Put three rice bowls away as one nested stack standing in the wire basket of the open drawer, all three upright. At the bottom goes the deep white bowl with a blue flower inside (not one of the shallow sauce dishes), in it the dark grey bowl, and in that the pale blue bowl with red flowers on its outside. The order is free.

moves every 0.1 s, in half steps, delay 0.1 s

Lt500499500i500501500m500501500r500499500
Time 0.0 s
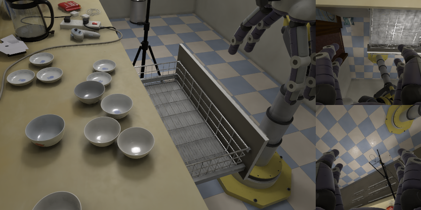C541 R657578686500600500477500403202t529383735i529616735m471616735r471384735e775498680 L582579388500600500464500593202t529617735i529383734m471383734r471617734e660527306

L488506499503500502500t500488500i500512500m500512500r500488500e504500501
L471516497508500503500i500512500m500512500r500488500e511500498
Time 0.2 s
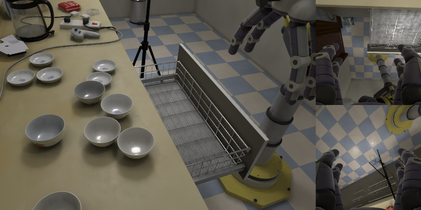C541 R657578686500600500477500403202t529383735i529616735m471616735r471384735e775498680 L581579389499600501464499593200t529613735i529387735m471387735r471613735e661527306

L448530491515502506500t500490500i500511500m500511500r500489500e502526489
L426542488522502510500t500494500i500511500m500511500r500489500
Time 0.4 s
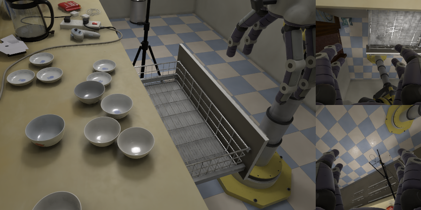C541 R657578686500600500477500403202t529383735i529616735m471616735r471384735e775498680 L576582388498600506465494593183t529605735i529396735m471396735r471604735e661529306

L410552486525502513500t500495500i500511500m500511500r500489500
L403554486524502514500t500494500i500511500m500511500r500489500
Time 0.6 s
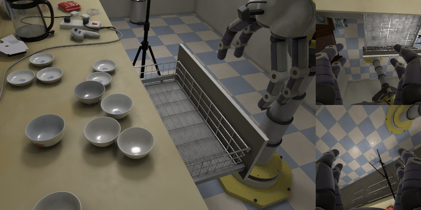C541 R657578686500600499477499403202t529383735i529616735m471616735r471384735e775499680 L567587387495599516466484593171t529601735i529403735m471403735r471597735e657540302

L400550490521502515500t500493500i500511500m500511500r500489500
L400548490517502514500t500492500i500511500m500511500r500489500
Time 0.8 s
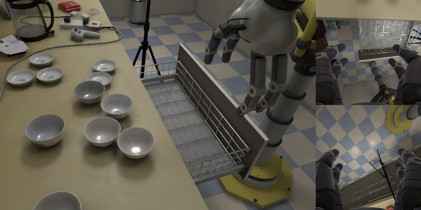C541 R657578686500600500477500403202t529383735i529616735m471616735r471384735e775498680 L559591387493597523467476592164t529598735i529408735m471408735r471592735e656545301

L398546490514502515500t500492500i500511500m500511500r500489500e459562496
L393544489511502512500t500492500i500511500m500511500r500489500
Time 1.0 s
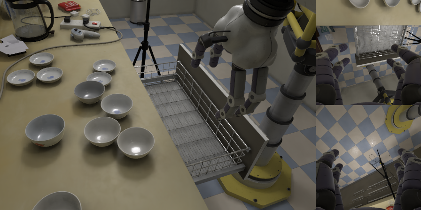C541 R657578686500600500477500403202t529383735i529616735m471616735r471384735e775498680 L545597386489594531470467590148t529591735i529417735m471417735r471583735e649556300

L402536491506502512500t500491500i500512500m500512500r500488500
L411528492503502509500t500491500i500511500m500511500r500489500
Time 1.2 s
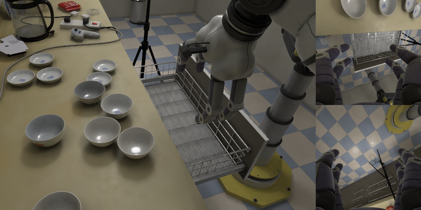C541 R657578686500600500477500403202t529383735i529616735m471616735r471384735e775498680 L535601385487593535473463589136t529585735i529424735m471424735r471576735e641565301

L419522495499502509500t500491500i500505500m500505500r500495500e413604520
L417522494497502508500t500491500i500503500m500503500r500497500e407606533
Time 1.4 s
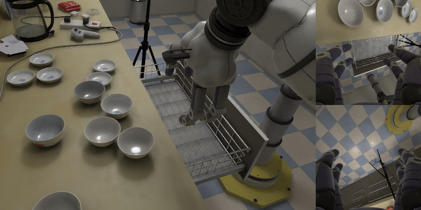C541 R657578686500600500477500403202t529383735i529616735m471616735r471384735e774498680 L526603384485592537475461588124t529579735i529429735m471429735r471571735e632576303

L417520494495504507500t500490500e402596544
L412520493492504504500t500496499i500511499m500511499r500489499e395582554
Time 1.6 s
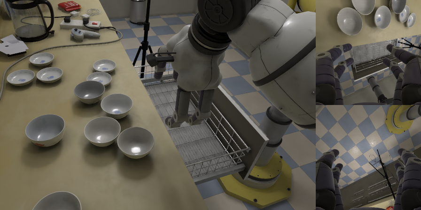C541 R657578686500600500477500403202t529383735i529616735m471616735r471384735e774498680 L518605384484592537477460589118t529573735i529430735m471430735r471570735e623586307

L399518496488504504500t500497500i500501500m500501500r500499500e388562564
L390518497485506504500t500498500e381542574
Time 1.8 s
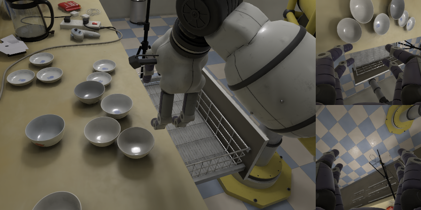C541 R657578686501600500477500403202t529383735i529616735m471616735r471384735e774498680 L507607383484592536479462590110t529571734i529435734m471435734r471564734e612593314

L389512496481506504500
L389510496479506502500
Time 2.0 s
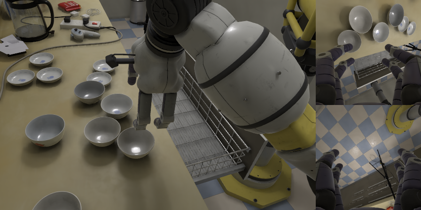C541 R657578686501600500477500403202t529383735i529616735m471616735r471384735e774498679 L496609382486594532482466592112t529570735i529432735m471432735r471568735e599596323

L387506498478506504500
L383508497477506506500
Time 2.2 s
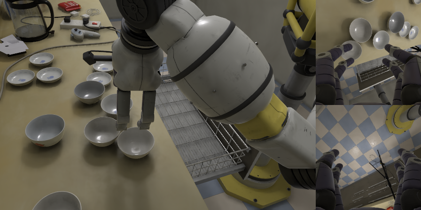C541 R657578686501600500477501403202t529383735i529616735m471616735r471384735e774497679 L484610381487595527486471595112t529569735i529431735m471431735r471569735e589596331

L384510495477506506500
L390512494477506506500
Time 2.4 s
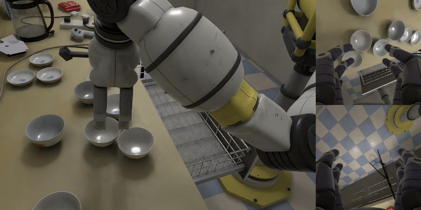C541 R657578686501600500477501403202t529383735i529616735m471616735r471384735e774497679 L472611381488597522489477597112t529569735i529431735m471431735r471569735e579592341

L390516494477504509500
L385520494476504510500e446454565
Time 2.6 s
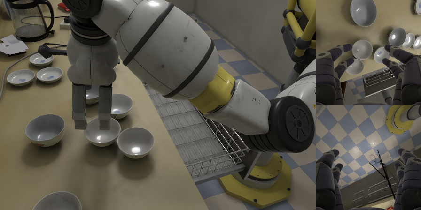C541 R657578686501600500477501403202t529383735i529616735m471616735r471384735e774497679 L460613380489598516492483598112t529569735i529431735m471431735r471569735e571588350

L388526493477504509500e451452568
L389528492479504510500
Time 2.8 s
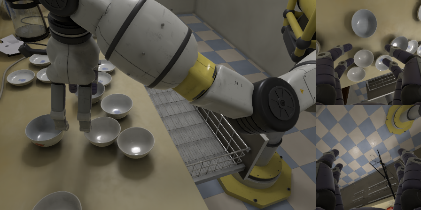C541 R657578686501600500477501403202t529383735i529616735m471616735r471384735e774497680 L449615379489599511495489599112t529569735i529431735m471431735r471569735e565581359

L394536495482504509500
L406538496482504509500
